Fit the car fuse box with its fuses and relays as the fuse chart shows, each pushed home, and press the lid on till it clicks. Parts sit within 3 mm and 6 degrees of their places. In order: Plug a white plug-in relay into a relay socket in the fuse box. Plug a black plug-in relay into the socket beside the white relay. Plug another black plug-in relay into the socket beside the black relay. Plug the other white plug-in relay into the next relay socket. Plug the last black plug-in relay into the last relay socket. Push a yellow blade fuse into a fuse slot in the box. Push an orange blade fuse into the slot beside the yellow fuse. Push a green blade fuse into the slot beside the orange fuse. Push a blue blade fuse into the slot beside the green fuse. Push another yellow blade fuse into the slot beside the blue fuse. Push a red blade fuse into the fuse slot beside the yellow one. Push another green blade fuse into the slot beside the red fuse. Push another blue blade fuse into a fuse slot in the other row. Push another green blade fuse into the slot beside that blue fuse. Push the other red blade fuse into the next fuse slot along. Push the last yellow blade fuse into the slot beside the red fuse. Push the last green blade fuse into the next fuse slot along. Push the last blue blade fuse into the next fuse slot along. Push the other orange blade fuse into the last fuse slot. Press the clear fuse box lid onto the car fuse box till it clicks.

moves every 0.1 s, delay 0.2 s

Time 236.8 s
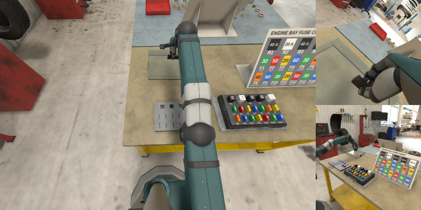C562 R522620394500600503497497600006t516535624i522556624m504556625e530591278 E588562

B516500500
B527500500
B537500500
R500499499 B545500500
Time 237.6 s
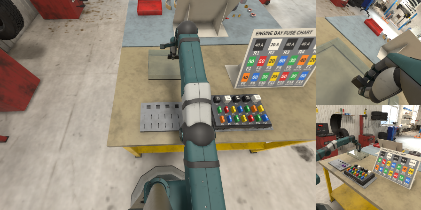C562 R523620394500600503497497600006t516535624i522556624m504556625e531591278 E588562

B569500500
B569500500
B569500499
B566500499
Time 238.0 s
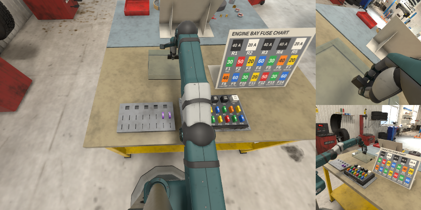C562 R523620394500600503497497600006t516535624i522556624m504556625e534591278 E588562

B560500499
B554500500
B547500500
Rt500521492 B538500500
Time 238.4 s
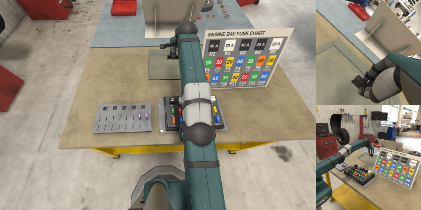C562 R522620394500600503497497600006t517534624i522556624m504556625e533591278 E588562

B529500500
B518500500
B508500500
hold
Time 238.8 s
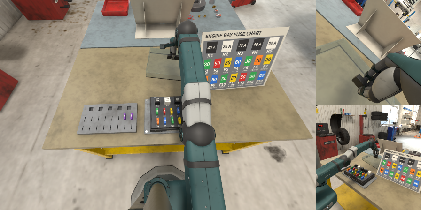C562 R522620394500600503497497600006t517534624i522557624m504555624e530591278 E588562

hold
hold
Rt499521492
hold
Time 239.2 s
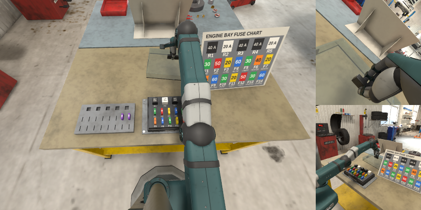C562 R523620394500600503497497600006t517534624i522557624m504555625e530591278 E588562

hold
R500498496e500466490
R500499488e501440479
R500497481499499499500e500446476
R500499481
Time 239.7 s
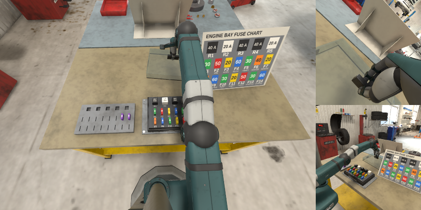C562 R523620391500600503496497600006t517535624i522557624m504555625e531579274 E588562

R500499484
R500499484
R500498480499499499500
R500499467498498499500
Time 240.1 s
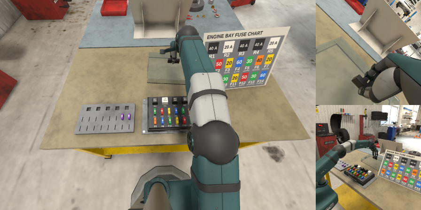C562 R523620384501600502495498600006t516535624i522557624m504556625e531565267 E588562

R500499454498498499500
R500499448498497498500
R500500449497497498500
R501501450496498498500
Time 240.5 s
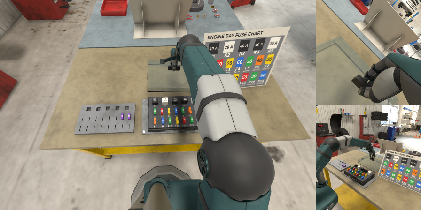C562 R522620366503600501492500600006t516535624i522556624m504556625e531549253 E588562

R501501448496498498500t499519493m501492496
R501509440494497498500t502512495i498479493m501485494
R500516432492497498500t502503499
R500496494501500500500
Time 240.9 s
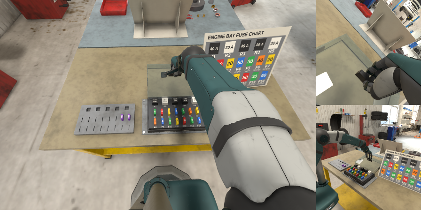C562 R523616350505600504489497599017t515553618i522586628m504585630e531537233 E588562

hold
hold
hold
hold
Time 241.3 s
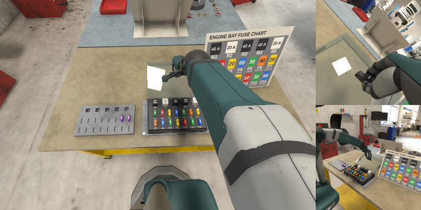C562 R523610352504599510489491599009t517548620i522573628m504572629e532536232 E588562

R500521503t500507497
R500513496
R500508493
hold
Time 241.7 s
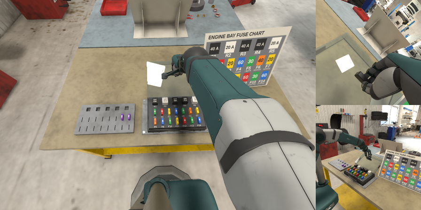C562 R523611354504600508489492599009t517547620i522572628m504571629e531537236 E588562

R500511498
hold
R501507496
hold
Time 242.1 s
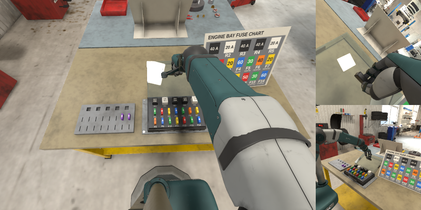C562 R523612354504600507489493599009t517546621i522571628m504570629e531538237 E588562

R500507497
R500506497
R501508487494501500500
R502514467489501501500
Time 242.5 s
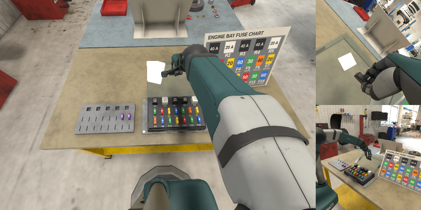C562 R523611355504600506489494599009t517545621i522570627m504569629e531538237 E588562

R502522450485502501500
R502534439481502501500
R500500500500500500500t500496502i499472494m501475494
Rt499491503i499476495m501477494
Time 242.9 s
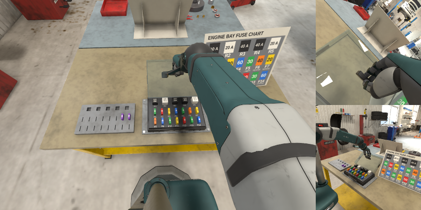C562 R523608350504600505491495599009t517552618i521576628m504577629e532535233 E588562

Rt499491503i499484497m500484496
Rt499498501i499491498m500490497
Rm500491497
R501511492495500500500
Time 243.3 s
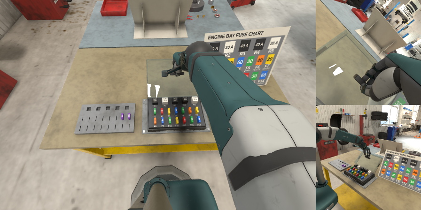C562 R523606350503600507490494599007t516542622i521565627m504565628e532535232 E588562

R501520478489500500500
R501531464484500499500t499497501i500489497m501489497
R501544454479500499500
R500500500500500500500
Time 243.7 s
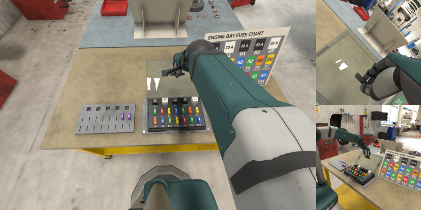C562 R523605344504600501490499600025t516541623i521581628m503582629e532534230 E588562

R500501509
R499504505m501478495
hold
hold
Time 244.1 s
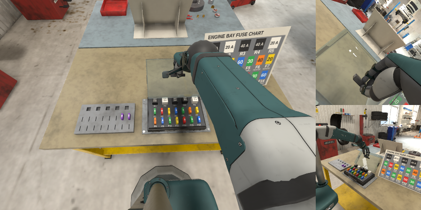C562 R523602346504600506490494599005t515540623i521559625m504560626e532533228 E588562

R499520487488500500500
R498531475481501500500
R497545466476501500500
R500501502500500500500
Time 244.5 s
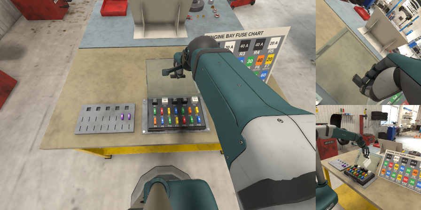C562 R523601343503600498491502600008t515540623i521563626m504564626e532534229 E588562

R500495506501500500500t500502499
R500478506t501504499i500497499m500498499
Rt501504499i500497499m500498499
Rt501504499i500497499
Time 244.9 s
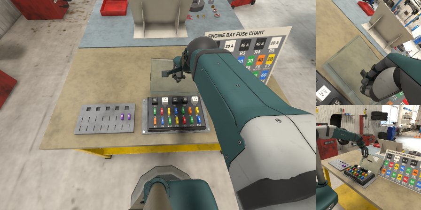C562 R523601342503600497491503600000t516542622i521554624m504555624e532533228 E588562

Rt500505499i500496499m500498500
Rt501506498m500498500
Rt499494502i500503501m500503501 B499500500
Rt500501500i500499500m500501500 B489500500
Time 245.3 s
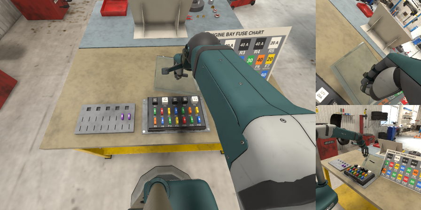C562 R523602342503600496491504600000t516544622i521554624m504553624e532533228 E588562

Rt500495502i500502501m500502501 B474500500
Rt501502499i500498499m500499500 B459500499
Rt501507497i499495498m500497499 B451500499
Rt500498501i500501501m500501501 B452500499
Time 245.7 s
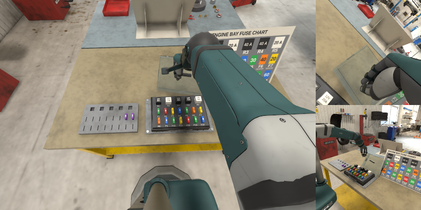C562 R523602342503600496491504600000t516541623i521554624m504554625e534533228 E588562

B460500500
Rm500502501 B474500500
hold
hold
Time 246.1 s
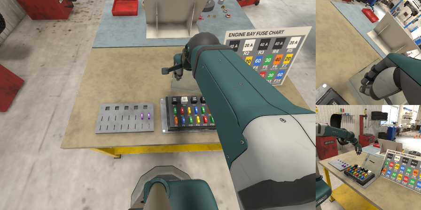C562 R523602342504600496491504600001t515539624i521556626m504555625e533533228 E588562

hold
hold
hold
hold
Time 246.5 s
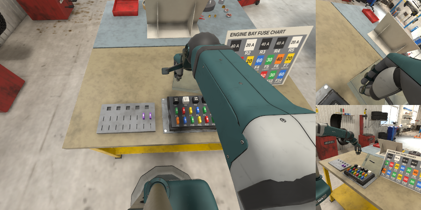C562 R523602342503600496491504600002t515538624i521556626m504555625e532533228 E588562

hold
hold
R505500501504501500500t500491500i500509500m500509500
R510500502509502501500t500482500i500517500m500517500
R512500501511503501500t500484500m500514500
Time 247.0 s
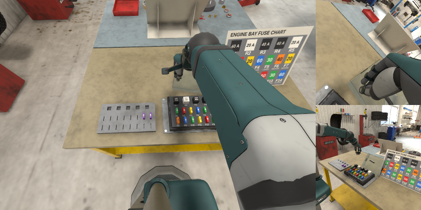C562 R523602342503600497491503600002t515538624i521556626m504555625e532533227 E588562

R511501502510503501500m500510500
R511502503510503500500
R512502502510502500500
R512502501510502500500
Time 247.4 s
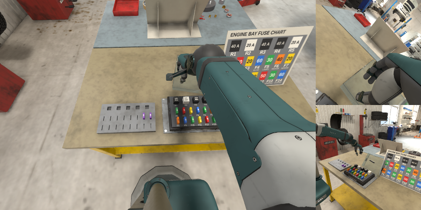C562 R528602344502599511495489599035t515522625i521572626m504572625e533531223 E588562

R512502502510503500500
R512503503510503501500
R512503502510503500500
R511503502510502500500
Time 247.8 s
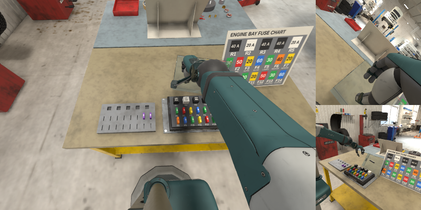C562 R533603345503596528500472596037t515521624i521573626m504573625e534531220 E588562

R511504503510502500500
R512505503510502500500
R512505502510502500500
R512505502510502500500
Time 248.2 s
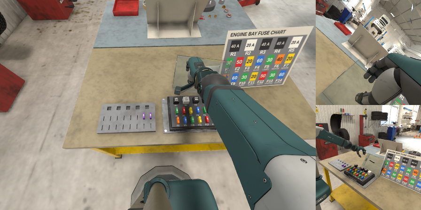C562 R537604347504592540502460592037t515521625i521573626m504573625e535530220 E588562

R512505502510502500500
R512506503510502500500
R512506503510502500500
R512507503510502499500
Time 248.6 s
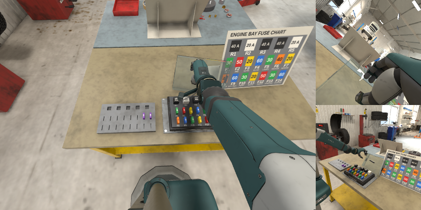C562 R543606349506584554506446584037t515521625i521573626m504573625e536531221 E588562

R512508502510502499500
R511507502510502500500
R511508502510502500500
R512508503510502499500
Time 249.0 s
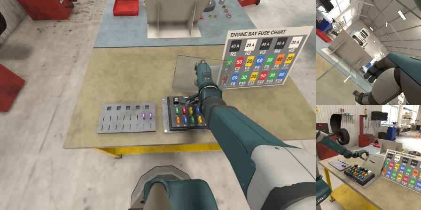C562 R547609350508576564508435576037t515521625i521573626m504573625e537533226 E588562

R512509503510502499500
R511509503510502499500
R511509503510502499500
R512509503510502499500
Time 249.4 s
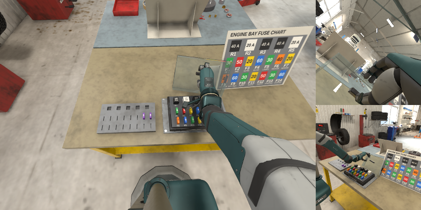C562 R552612352511565575509424564037t515521625i521573626m504573625e539536233 E588562

R511509502509502499500
R506506501506501499500
hold
R501500500
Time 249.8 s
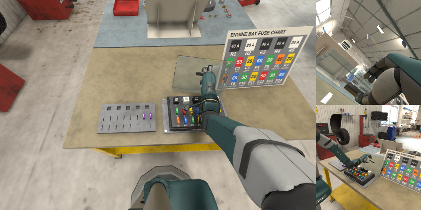C562 R556615353514556582510417555037t515521625i521573626m504573625e541540240 E588562

hold
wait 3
R500499501
hold
hold
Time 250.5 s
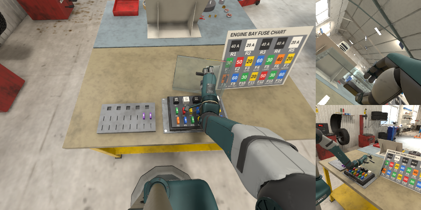C562 R557615353514555582510416554037t515521625i521573626m504573625e541540241 E588562

hold
R502510514t500504500i500497500m500499500
R504518527t501510498i500493498m500497499
R503517525t500504499i500497499m500499499
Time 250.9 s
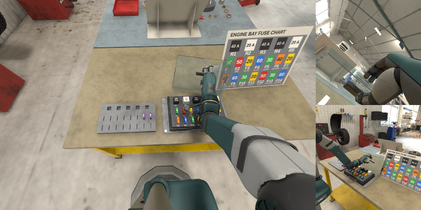C562 R557618358514555582509416554034t515523624i521571626m504573625e541542243 E588562

R502509512t500510498i500494499m500496499
R501502503t499499500i500501500m500500501
Rt500506499i500496499m500498500
Rt500494502i500503501m500499501
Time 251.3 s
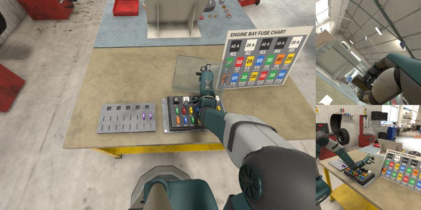C562 R558621363514555583509416554022t515531623i521566624m504570625e542547249 E588562

Rt500495501
Rt500500501i500499501m500496500
Rt500504500i500496500m500495500
Ri500495500m500495500
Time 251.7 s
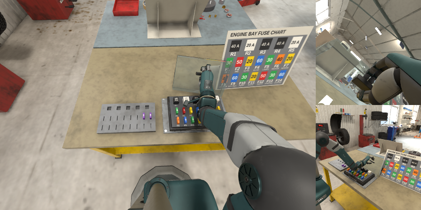C562 R558621362514555582509416554024t515528624i521567625m504567625e542547249 E588562

R500500500t500504500i500495500m500495500
Rt500503500i500495500m500495500
Rt500503500i500495500m500495500
Rt500503500i500495500m500495500
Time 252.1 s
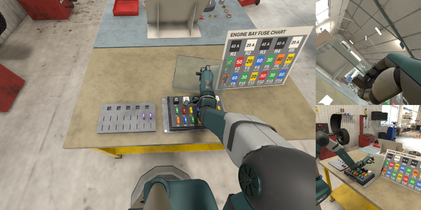C562 R558621363514555582509416554014t516532624i521561625m504562625e543547249 E588562

Rt499504500i500496500m500495500
Rt499500500i500499500m500499500
Rt500507498i499495498m500498499
R500499500t502515495i499490496m500495497
R500495501t502520492i499487494m500493496
R500490501
